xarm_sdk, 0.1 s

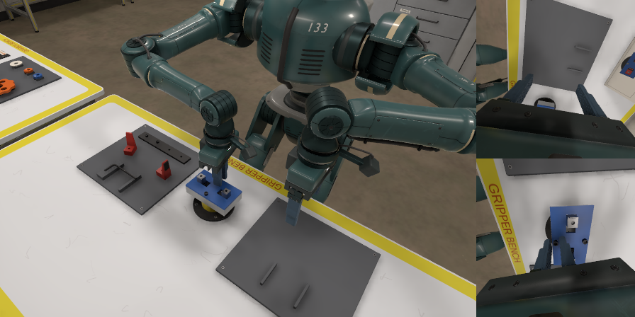R 402 -5 880, 0 0 -100, 98 18 0, 17. L 429 225 982, 1 0 -100, 100 0 1, 85. Base. Camera 825 345 1459, -60 -42 -68, -59 80 3
right.set_servo_cartesian([401.8, -4.7, 879.9, -179.9, -0.2, 100.5])
right.set_gripper_position(130)
left.set_servo_cartesian([429.3, 225.5, 982.1, 179.6, -0.1, 90.2])
left.set_gripper_position(658)
base.move(0.0, 0.0, 0.0)

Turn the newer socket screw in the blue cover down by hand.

right.set_servo_cartesian([401.9, -4.7, 880.0, -179.9, -0.2, 109.5])
left.set_servo_cartesian([429.4, 225.5, 982.1, 179.6, -0.1, 90.2])
